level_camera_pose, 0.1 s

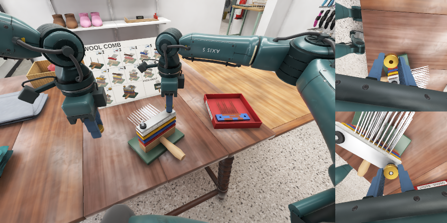R 6 329 416, 0 100 0, 2 0 100, 28. L -186 292 271, 0 100 0, -23 0 97, 29. Base. Camera 489, 0 65 76, 100 0 0
R502582354500600500502500600028 L454573318500600500477500597029 B500500500

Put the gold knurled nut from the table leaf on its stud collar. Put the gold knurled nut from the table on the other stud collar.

R501583354500600500551500586001 L454573318500600500477500597001
